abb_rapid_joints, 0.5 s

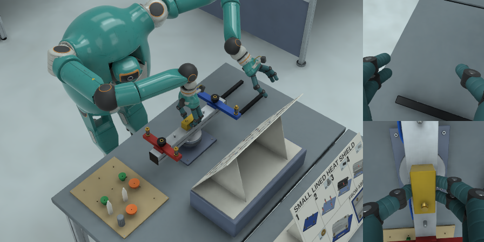R joints 106 30 -75 83 -85 91 -110, 477 26 138, 4 -2 -100, 99 9 4, 23, tips 0 -20 144, 12 20 146, -12 20 146. L joints 67 93 -69 119 -142 59 -3, 541 429 100, 70 26 -67, 35 -94 -1, 90, tips 0 54 146, 12 -53 147, -12 -53 146. Torso joints 469. Base. Camera 1473 -882 1560, -52 45 -73, 68 74 -3
T_ROB_R: MoveAbsJ [105.9,30.2,-74.7,83.0,-85.3,90.9,-110.3], vmax, fine, tool0;
T_ROB_R: g_MoveTo 23.0;
T_ROB_R: Set_thumb [0.0,-20.2,144.1];
T_ROB_R: Set_index [11.5,20.0,145.9];
T_ROB_R: Set_middle [-11.5,19.8,146.1];
T_ROB_L: MoveAbsJ [67.4,92.6,-69.0,118.9,-142.5,58.8,-3.4], vmax, fine, tool0;
T_ROB_L: g_MoveTo 89.9;
T_ROB_L: Set_thumb [0.0,54.2,145.7];
T_ROB_L: Set_index [11.5,-52.8,146.6];
T_ROB_L: Set_middle [-11.5,-52.7,146.4];
Set_torso [468.6];
Set_base [0.0,0.0,0.0];

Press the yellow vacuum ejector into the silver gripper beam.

T_ROB_R: MoveAbsJ [106.0,30.1,-74.6,82.7,-85.5,90.9,-110.4], vmax, fine, tool0;
T_ROB_R: g_MoveTo 30.8;
T_ROB_R: Set_thumb [0.0,-25.2,144.8];
T_ROB_R: Set_index [11.5,24.6,146.4];
T_ROB_R: Set_middle [-11.5,24.5,146.7];
T_ROB_L: MoveAbsJ [67.3,92.4,-69.1,118.8,-142.5,58.8,-3.4], vmax, fine, tool0;
T_ROB_L: g_MoveTo 90.0;
T_ROB_L: Set_thumb [0.0,54.5,145.7];
T_ROB_L: Set_index [11.5,-53.2,146.5];
T_ROB_L: Set_middle [-11.5,-52.5,147.0];
Set_base [0.0,-0.2,0.0];
